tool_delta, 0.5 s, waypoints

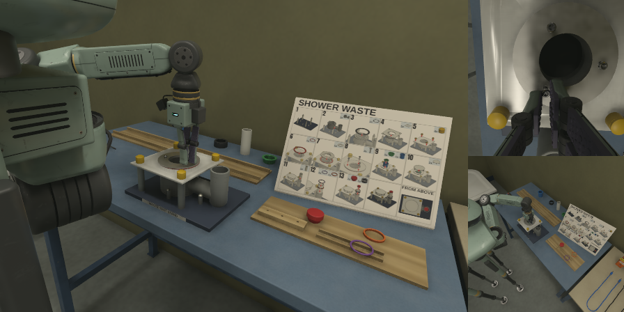R -104 276 659, 0 100 2, 46 -2 89, 8. Base. Camera 1252, 3 37 93, 100 -7 0

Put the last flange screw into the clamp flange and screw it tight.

R501500507500500500492 B500500500
